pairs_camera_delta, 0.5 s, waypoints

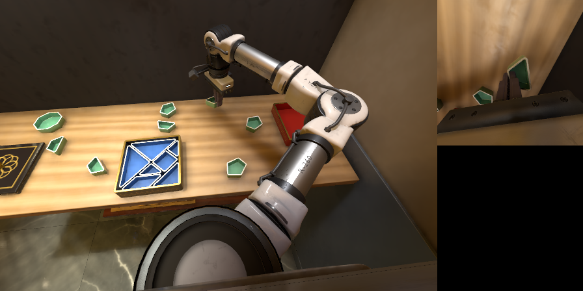R -1 -165 686, -1 59 81, -54 -68 49, 2. Base. Head -6 54. Camera 546, 0 -59 -81

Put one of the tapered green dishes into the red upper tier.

position x=+194 y=-2 z=+5 rotation rx=-0.1 ry=+9.2 rz=+12.5 grip=-2
